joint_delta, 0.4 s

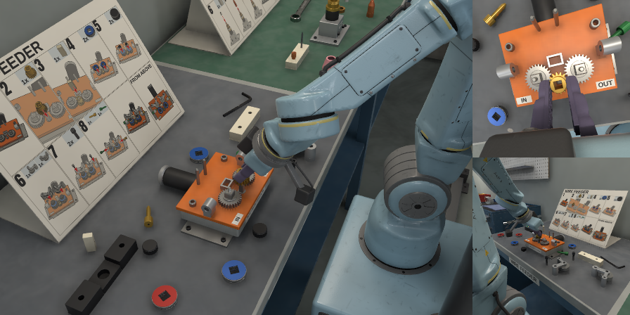R joints -13 -11 31 136 -45 40 62, 334 186 91, 56 -3 -83, -4 -100 1, 17. Torso joints 355. Camera 63 773 698, 33 -68 -66, -91 -41 -3

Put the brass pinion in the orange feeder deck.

R496505493499515499487483
